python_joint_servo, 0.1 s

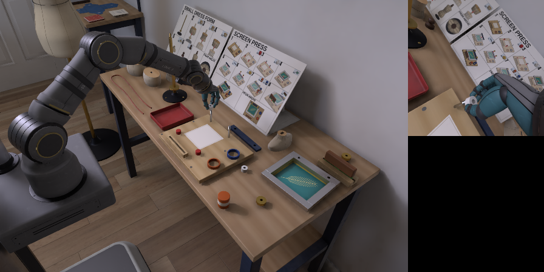R joints -18 49 -15 77 38 22 -35, 644 107 100, -1 -1 -100, 97 26 -1, 15, tips 13 24 104, 18 52 105, 3 51 106. Torso joints 530. Base. Camera 82 -691 762, 43 64 -64, 83 -56 0
arm.servo_j([-0.317, 0.858, -0.269, 1.343, 0.665, 0.379, -0.606])
arm.gripper.move(0.015)
arm.move_thumb(0.013, 0.024, 0.104)
arm.move_index(0.018, 0.052, 0.105)
arm.move_middle(0.003, 0.051, 0.106)
torso.move(0.530)
base.move(0.000, 0.000, 0.000)

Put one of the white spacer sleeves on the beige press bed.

arm.servo_j([-0.324, 0.872, -0.268, 1.330, 0.666, 0.372, -0.597])
arm.gripper.move(0.000)
arm.move_thumb(0.013, 0.032, 0.102)
arm.move_index(0.017, 0.048, 0.103)
arm.move_middle(0.004, 0.047, 0.104)
